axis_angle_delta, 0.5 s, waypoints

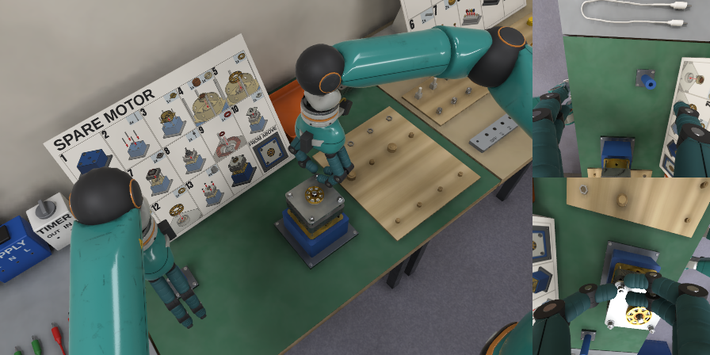R 546 -91 126, -5 9 -99, -100 -4 5, 7, tips 0 -13 130, 12 11 130, -12 12 131. L 596 225 171, -1 0 -100, 97 -25 -1, 126, tips 0 76 146, 12 -74 147, -12 -74 147. Base. Camera 277 262 778, 44 -36 -82, -75 -65 -11

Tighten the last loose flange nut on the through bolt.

right position: 0.4 0.1 0.0; rotation: 0.05 -0.09 0.99 44.7; gripper: 0.0; thumb: 0.0 0.5 0.0; index: 0.0 -0.4 0.0; middle: 0.0 -0.4 0.0
left position: 0.0 0.0 0.1; gripper: 12.6; thumb: 0.0 0.0 0.0; index: 0.0 0.0 0.0; middle: 0.0 0.0 0.0
